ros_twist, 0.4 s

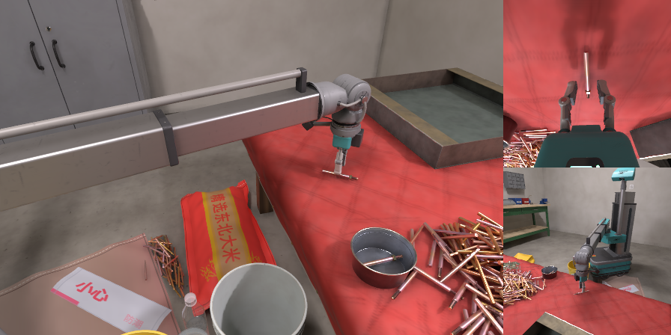R 620 905 33, 0 0 -100, -10 100 0, 30. Camera 816 193 516, -45 69 -56, 85 53 -3

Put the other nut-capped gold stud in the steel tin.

twist: {linear: {x: 0.000, y: 0.000, z: -0.055}, angular: {x: 0.00, y: 0.00, z: 0.00}}
gripper: {position: 0.030}
